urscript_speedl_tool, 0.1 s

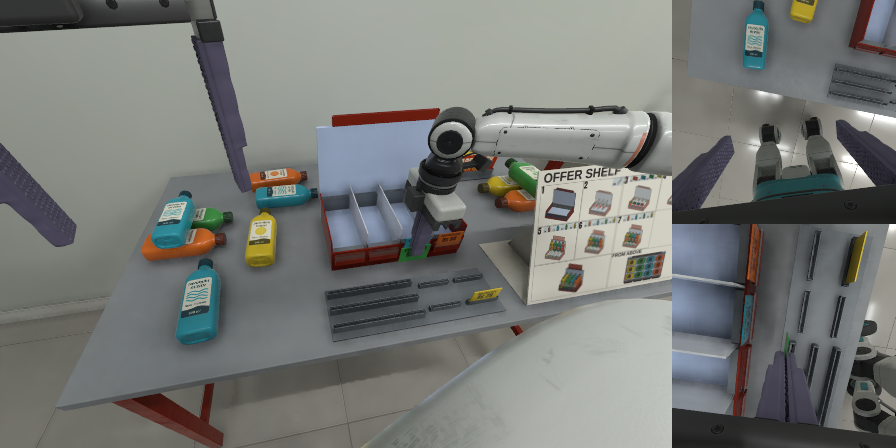R 174 428 380, 0 100 0, 18 0 -98, 1. L -151 137 179, 0 100 0, 87 0 50, 128. Base. Head -30 43. Camera 549, 0 68 73, 100 0 0

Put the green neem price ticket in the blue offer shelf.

speedl(in_tool([-0.131, -0.086, 0.004, 0.00, 0.00, 0.00]), a=5) # right
rq_move(255) # right
speedl(in_tool([0.000, 0.000, 0.000, 0.00, 0.00, 0.00]), a=5) # left
rq_move(0) # left
set_base([0.000, 0.000, 0.00])
set_head([0.00, 0.00])
